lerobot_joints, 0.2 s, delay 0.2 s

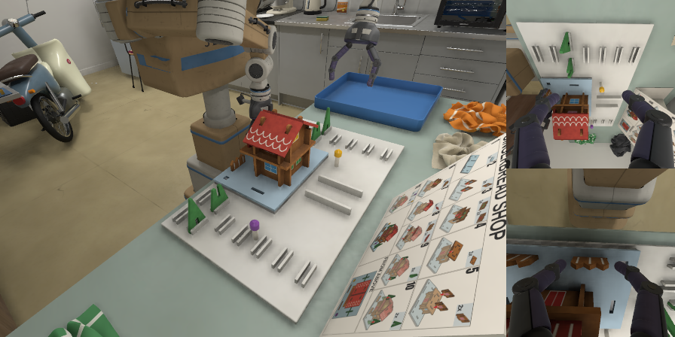R joints 95 -3 -113 110 -67 -4 111, 262 -63 58, -2 0 -100, -1 100 0, 75, tips 0 -46 146, 0 45 146. L joints 116 24 -115 88 -57 30 -16, 450 140 228, 1 -34 -94, 100 5 -1, 98, tips 0 57 146, 0 -57 147. Torso joints 524. Base. Camera 736 -660 528, -52 60 -61, 78 62 -7
{"right_j1.pos": 94.7, "right_j2.pos": -2.8, "right_j3.pos": -113.0, "right_j4.pos": 110.5, "right_j5.pos": -66.6, "right_j6.pos": -3.7, "right_j7.pos": 111.2, "right_grip.pos": 59, "right_thumb_x.pos": 0.0, "right_thumb_y.pos": -46.0, "right_thumb_z.pos": 145.6, "right_index_x.pos": 0.0, "right_index_y.pos": 45.3, "right_index_z.pos": 146.5, "left_j1.pos": 115.7, "left_j2.pos": 24.3, "left_j3.pos": -114.5, "left_j4.pos": 88.1, "left_j5.pos": -56.6, "left_j6.pos": 30.4, "left_j7.pos": -16.2, "left_grip.pos": 78, "left_thumb_x.pos": 0.0, "left_thumb_y.pos": 57.4, "left_thumb_z.pos": 146.1, "left_index_x.pos": 0.0, "left_index_y.pos": -57.0, "left_index_z.pos": 146.7, "t1.pos": 523.7, "forward.pos": 0.0, "left.pos": 0.0, "turn_left.pos": 0.0}

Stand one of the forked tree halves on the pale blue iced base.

{"right_j1.pos": 100.2, "right_j2.pos": 0.8, "right_j3.pos": -110.2, "right_j4.pos": 116.6, "right_j5.pos": -67.6, "right_j6.pos": 0.3, "right_j7.pos": 113.7, "right_grip.pos": 57, "right_thumb_x.pos": 0.0, "right_thumb_y.pos": -43.0, "right_thumb_z.pos": 145.6, "right_index_x.pos": 0.0, "right_index_y.pos": 41.3, "right_index_z.pos": 146.5, "left_j1.pos": 113.6, "left_j2.pos": 25.7, "left_j3.pos": -110.2, "left_j4.pos": 95.8, "left_j5.pos": -58.3, "left_j6.pos": 20.6, "left_j7.pos": 3.0, "left_grip.pos": 69, "left_thumb_x.pos": 0.0, "left_thumb_y.pos": 52.7, "left_thumb_z.pos": 146.6, "left_index_x.pos": 0.0, "left_index_y.pos": -48.7, "left_index_z.pos": 147.5, "t1.pos": 523.2, "forward.pos": 0.0, "left.pos": 0.1, "turn_left.pos": 0.0}
